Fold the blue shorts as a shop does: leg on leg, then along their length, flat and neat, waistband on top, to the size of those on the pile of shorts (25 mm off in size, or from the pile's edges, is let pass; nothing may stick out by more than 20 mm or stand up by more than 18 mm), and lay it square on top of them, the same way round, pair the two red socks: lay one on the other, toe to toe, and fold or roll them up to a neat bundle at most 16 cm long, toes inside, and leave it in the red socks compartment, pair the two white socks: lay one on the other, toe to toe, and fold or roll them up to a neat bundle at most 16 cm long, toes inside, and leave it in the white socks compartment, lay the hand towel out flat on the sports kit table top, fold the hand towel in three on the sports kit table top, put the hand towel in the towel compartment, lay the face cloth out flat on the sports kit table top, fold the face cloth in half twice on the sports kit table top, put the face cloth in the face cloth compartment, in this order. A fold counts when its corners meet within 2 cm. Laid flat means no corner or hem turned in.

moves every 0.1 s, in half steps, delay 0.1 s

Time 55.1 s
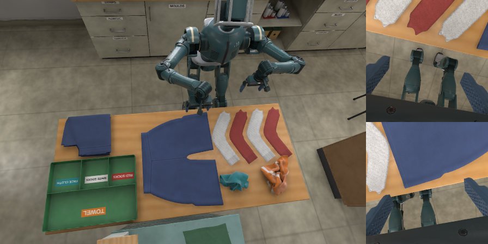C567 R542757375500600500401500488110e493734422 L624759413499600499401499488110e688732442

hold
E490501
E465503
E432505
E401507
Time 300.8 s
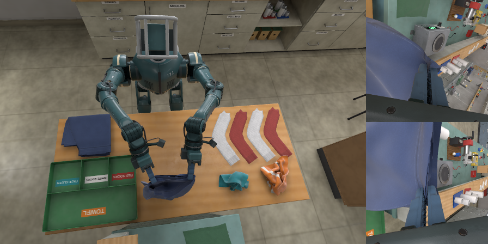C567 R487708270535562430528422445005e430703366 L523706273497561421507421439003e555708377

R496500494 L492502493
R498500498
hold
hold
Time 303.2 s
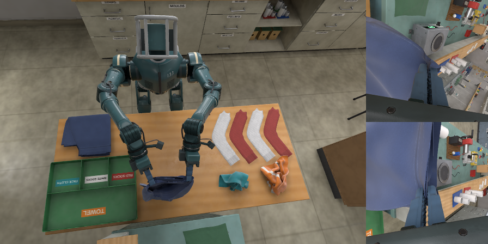C567 R486708268535562430528422445005e431704365 L522706272498560420508421440003e552708376

hold
hold
hold
hold
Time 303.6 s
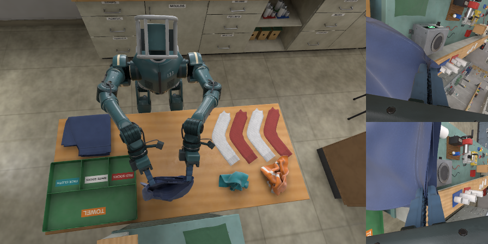C567 R486708268535562430528422445005e431704365 L522706272498560420508421440003e552708376

hold
hold
hold
hold
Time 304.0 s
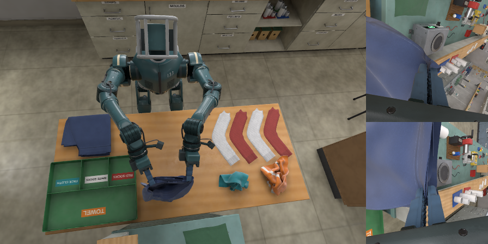C567 R486708268535562430528422445005e431704365 L522706272498560420508421440003e552708376

hold
hold
hold
hold
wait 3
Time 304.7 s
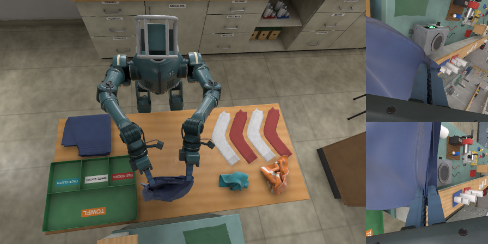C567 R486708268535562430528422445005e431704365 L522706272498560420508421440003e552708376

hold
hold
hold
R502506506 L500508506
R503514512 L501520516502500500500
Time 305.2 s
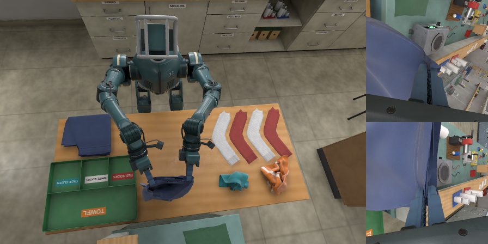C567 R486708268535562430528422445005e431704365 L522706272498560420508421440003e552708376

R505520520 L502528524
R506520526 L504530528502502500500
R506516532502500500500 L506522532504502500500
R508512537504500500500 L510514537506500500500
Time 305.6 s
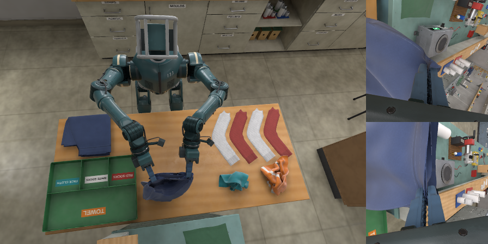C567 R487712273535562430528422445005e424702366 L523712277497562421507421438003e561709378

R511510539506500502500 L513508539506500500500
R515508539506500502500 L515508539506500500500
R515508539506500502500 L515508541
R513508541504500502500 L515506543504500500500
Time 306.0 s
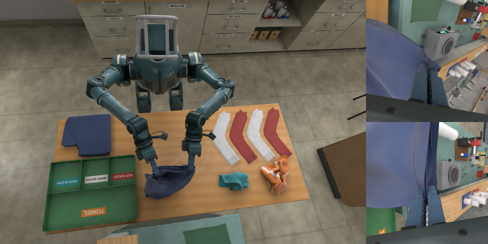C567 R490714280534565432529424442005e421700369 L525714284497564424507424436003e569709381

R515506543504500502500 L517506545506500500500
R515504543504500502500 L517508545506500500500
R517506545504500502500 L517510543506500500500
R517508543504500502500e501480518 L515508541506500500500
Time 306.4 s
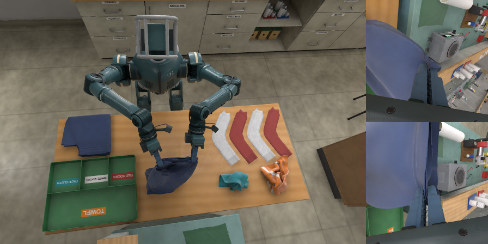C567 R493716289532568434530427439005e419697372 L529716294497567426508426433003e578709385

R515508541506502502500 L513510541506500500500
R513510541506504502500 L513512543506500500500e528498524
R509510541504506502500 L513512541506500500500e526496524
R507510541504506502500 L509508541506500500500
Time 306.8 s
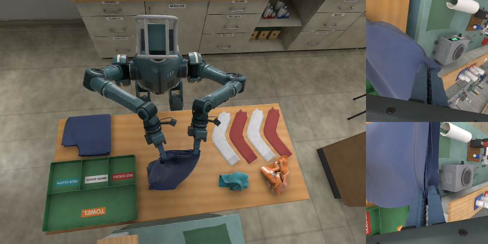C567 R496718299530571436530430436005e419693375 L532718304497570429508429430003e584709390

R507512541506506502500 L509508541506500500500
R507512541506504502500 L509510541
R507510539504504502500 L509510539504500500500
R506506534504504500500 L506508534504500500500
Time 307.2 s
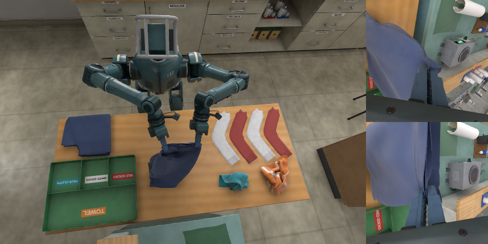C567 R498721307526574438529432432005e419690378 L534720312496572431508431428003e589709394

R504506528504504500500 L504506530504500500500
R503506520 L503506522504500500500
R501502512 L503502512
hold
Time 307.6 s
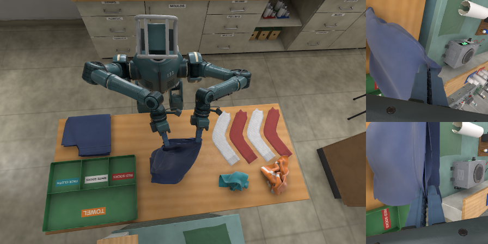C567 R499722313525575438528434431005e419688380 L535722318496574433508434426003e592710397

L500500502
hold
R500500500 L500500500
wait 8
R501502514502502502500 L499502512502500500500
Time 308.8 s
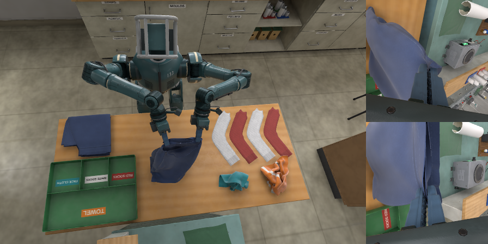C567 R499722313525575438528434431005e419688381 L535722318496574433508434426003e593710397

R502506528504504502500 L500506526504500500500
R501510544506506502500 L501512538506498502500
R501512550508508503500 L499516546508498503500
R499516550510508503500 L497520548510500501500
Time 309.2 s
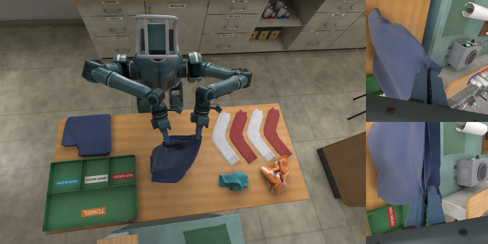C567 R499724318522577440527436428005e419686383 L535723322496576435509435424003e594711399

R497520548510506503500 L497522548510500501500
R497520546510506505500 L497524548510500501500
R497522546510508505500 L497524546510500501500
R497526544510508503500 L497524544510500503500e511502517
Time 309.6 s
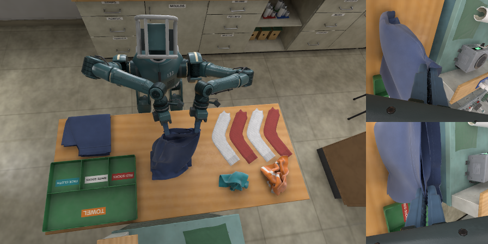C567 R499727328517581444525441423005e419684386 L535728332496580440510440420003e597712402

R497528542510508503500 L497524542510500503500
R495530540510508503500 L495526540510500501500
R497532542510508503500 L495528540510500501500
R495534540510508503500 L497532538512500501500
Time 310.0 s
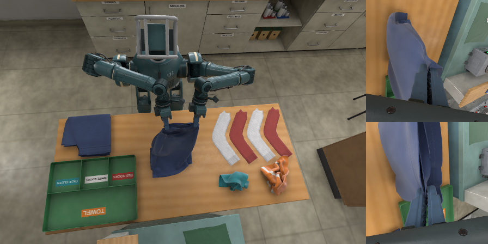C567 R498732336513584448522446419005e420683388 L534732340494583445510445417003e600713405

R495534538510508503500 L498532536512500501500
R496532534510506501500 L496532532510500501500
R496528532508506501500 L496530528508500503500
R496522526508504503500 L497526522506500502500
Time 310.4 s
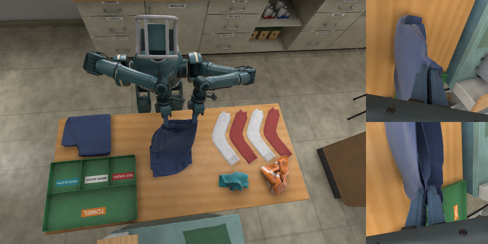C567 R497741345509588454517453414005e421682388 L533740349494587452510453413003e602715406

R499518518506504502500 L499520516506500500500
R499512508 L499510508
hold
hold
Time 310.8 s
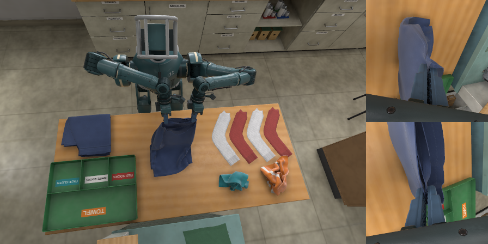C567 R497745349507590457515456411005e422682389 L533744352494589455511456411003e603716407

hold
R500498500502500500500 L500500500
hold
hold
